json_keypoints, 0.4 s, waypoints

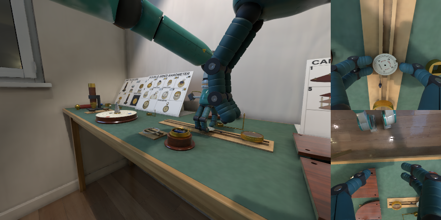R 319 26 133, 0 0 -100, 15 99 0, 63, tips 0 -41 145, 12 39 146, -12 39 147. L 614 160 9, 0 0 -100, 99 -16 0, 49, tips 0 34 130, 12 -32 131, -12 -32 131. Base. Camera 169 51 154, 82 54 -17, 55 -83 0
{"right": {"points": [319.2, 26.0, 253.0, 312.8, -14.7, 133.0, 325.5, 66.9, 133.1], "thumb": [0.0, -40.5, 145.4], "index": [11.5, 38.9, 146.3], "middle": [-11.5, 39.4, 146.6]}, "left": {"points": [614.5, 159.5, 129.0, 647.9, 154.4, 8.9, 580.1, 165.7, 9.2], "thumb": [0.0, 33.7, 130.1], "index": [11.5, -32.1, 130.7], "middle": [-11.5, -32.1, 130.7]}, "base": [0.0, 0.0, 0.000]}

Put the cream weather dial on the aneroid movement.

{"right": {"points": [319.2, 25.9, 253.0, 312.7, -15.2, 133.0, 325.6, 67.2, 133.1], "thumb": [0.0, -41.0, 145.3], "index": [11.5, 39.8, 146.3], "middle": [-11.5, 39.7, 146.6]}, "left": {"points": [614.2, 158.9, 128.7, 642.8, 154.5, 8.6, 584.8, 164.2, 8.8], "thumb": [0.0, 29.2, 129.1], "index": [11.5, -27.6, 130.8], "middle": [-11.5, -27.6, 130.7]}}
